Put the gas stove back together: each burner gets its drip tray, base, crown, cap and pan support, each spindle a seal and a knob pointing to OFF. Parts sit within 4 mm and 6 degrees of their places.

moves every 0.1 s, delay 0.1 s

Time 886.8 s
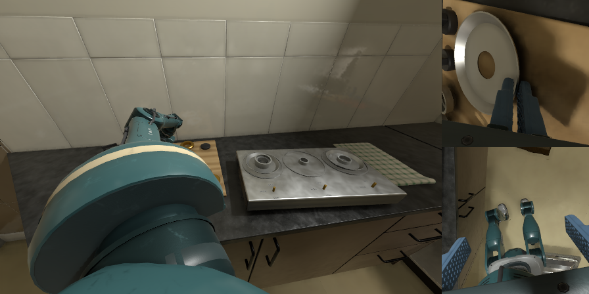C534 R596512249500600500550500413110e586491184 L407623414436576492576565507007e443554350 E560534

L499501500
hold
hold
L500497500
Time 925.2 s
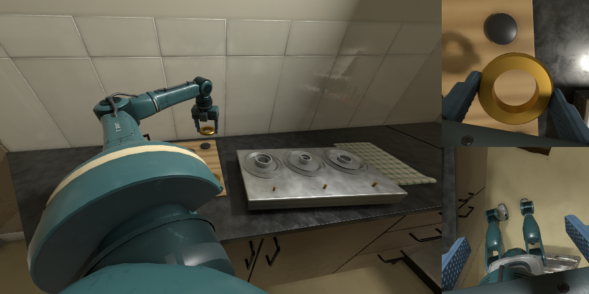C534 R596511249500600500550500413110e586491185 L486591406505598517598499480077e431544343 E560534

L546498473499510500500
L546498471500510500500
L546498470500510500500
L546498471500510499500
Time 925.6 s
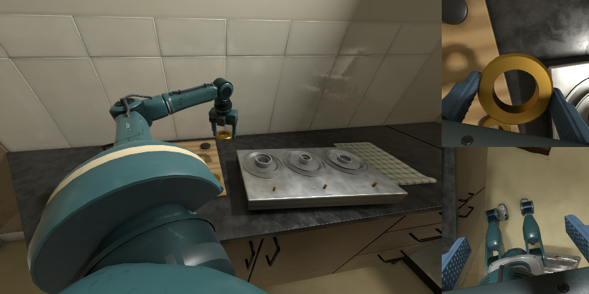C534 R596511249500600500550500413110e586491185 L506590394506598516594500465077e438546347 E560534

L545499473500510499500
L545500474500510500500e529505512
L543500475500509500500e530503512
L540502477500507500500e530503510
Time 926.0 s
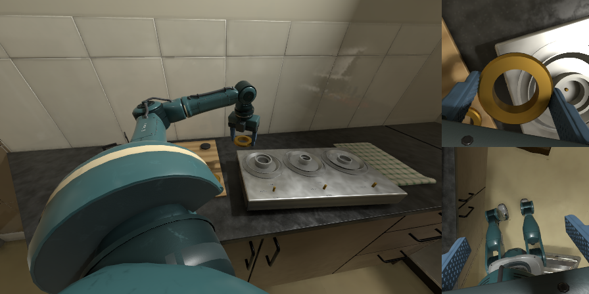C534 R596512249500600500550500413110e586491184 L523591383509598515589499454077e449549353 E560534

L534506481500505500500
L527509484
L521512485499502499500
L517512488
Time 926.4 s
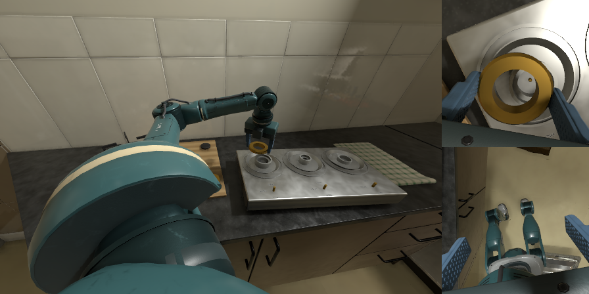C534 R596512249500600500550500413110e586491184 L539594374510599514585499447077e461551356 E560534

L511510492
L505509496
L502506498
L501504499
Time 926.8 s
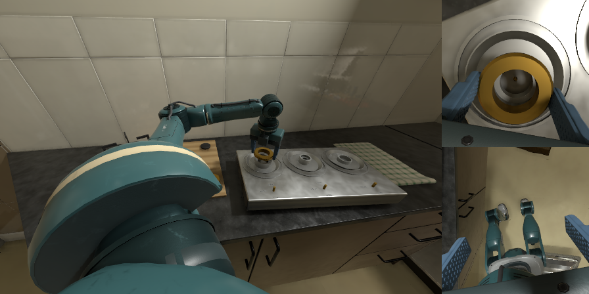C534 R596512249500600500550500413110e586491184 L543599371510599514584499446077e465553356 E560534

L500502499
hold
L500500500
hold
L500499500
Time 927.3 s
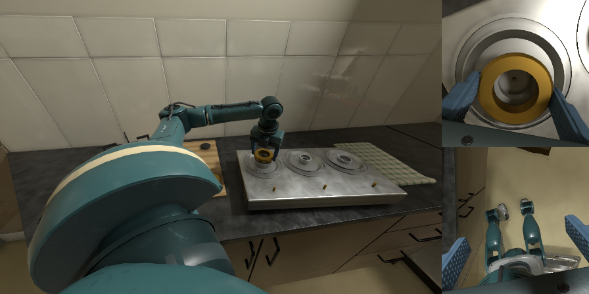C534 R596512249500600500550500413110e586491184 L544600371511599514584498446077e465553356 E560534

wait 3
L500500500
L500502499
L500503499
L500502499
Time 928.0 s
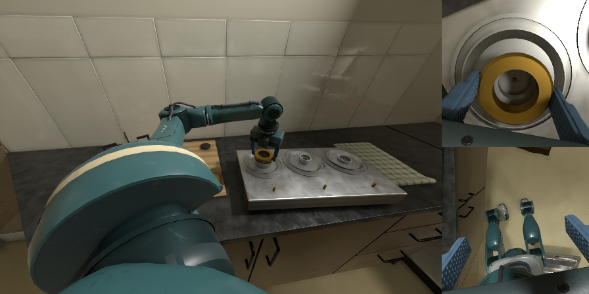C534 R596512249500600500550500413110e586491184 L544600371511599514584498446077e465554356 E560534

L501502499
L501502499
L500502499
L500502500
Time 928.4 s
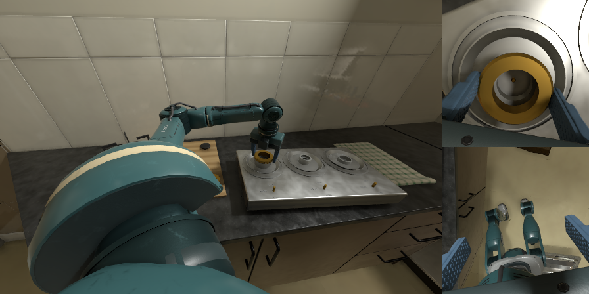C534 R596512249500600500550500413110e586491184 L544602370511599514584499446077e465554356 E560534

L499502500
L499502500
L499502500
hold
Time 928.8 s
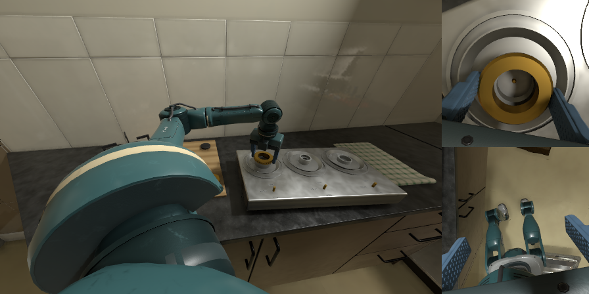C534 R596512249500600500550500413110e586491184 L544603370511599514584498446077e465554356 E560534

hold
L500501500500500500514
L500501500500500500512
hold
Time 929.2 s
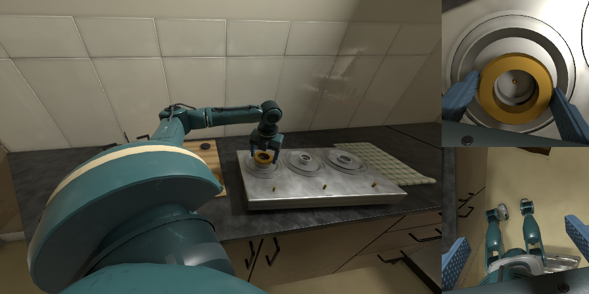C534 R596512249500600500550500413110e586491184 L544603370511598514584499446085e465554356 E560534

hold
hold
L500496499
L500490500
L498483501
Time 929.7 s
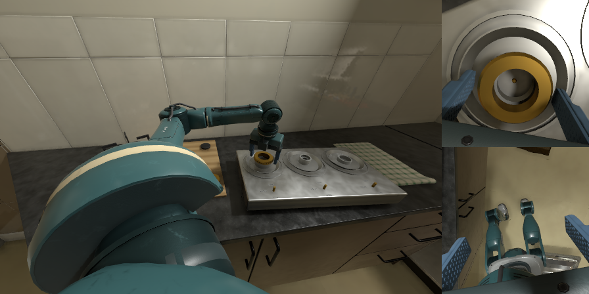C534 R596512249500600500550500413110e586491184 L544602370511598514584499446089e465554356 E560534

L495478504
L485480513499498501500
L475486522499497501500
L468491528498495501500
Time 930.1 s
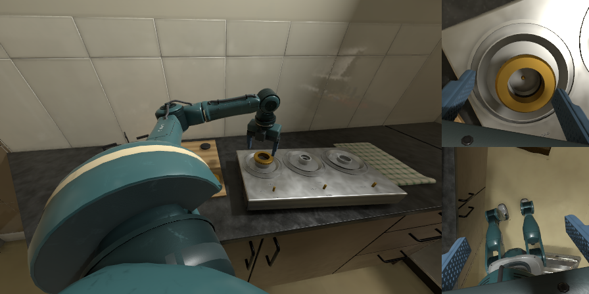C534 R596512249500600500550500413110e586491184 L539594374510599513585499447089e463552356 E560534

L463495530498494501500
L461501532497493501500
L460506534497491501500
L462509533497491501500
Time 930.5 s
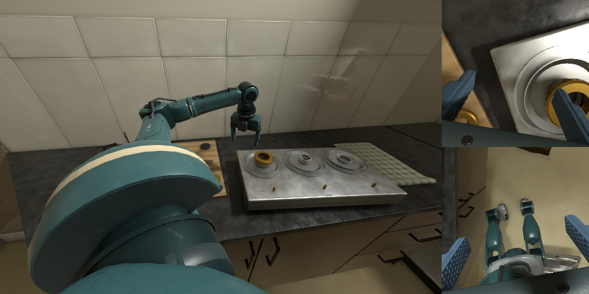C534 R596512249500600500550500413110e586491184 L523593388507599510590498456089e453550354 E560534

L463510531497491502500
L462509531496491502500
L461508532496491502500
L461508531497490501500
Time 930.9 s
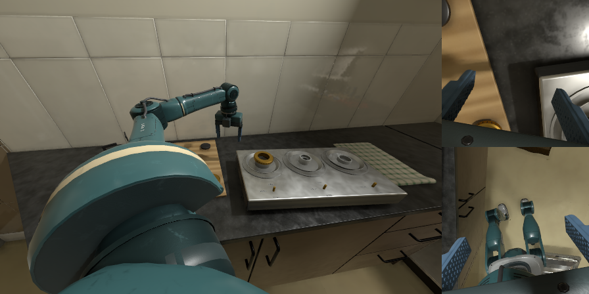C534 R596512249500600500550500413110e586491184 L506596401504600505595498469089e448549352 E560534

L463509528497491501500
L464510528498492502500
L468513527498493502500
L473518524498495501500
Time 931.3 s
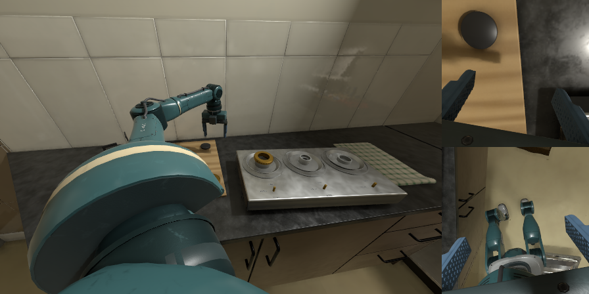C534 R596512249500600500550500413110e586491184 L490601414502600501598498482089e447550352 E560534

L478522520499497501500
L481524517
L484525514501499500500
L488523511e508503503
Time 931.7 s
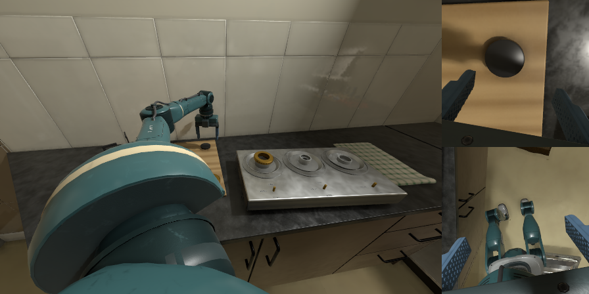C534 R596512249500600500550500413110e586491184 L481610422501600499599499486089e452552354 E560534

L491519508
L496513504
L499510501
L500505500
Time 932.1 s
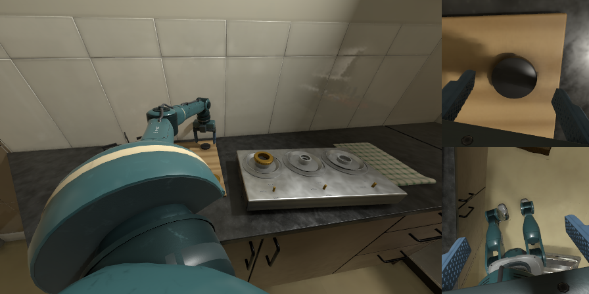C534 R596512249500600500550500413110e586491184 L478618425501600500599499486089e455554354 E560534

L500503500
hold
hold
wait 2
L499502499
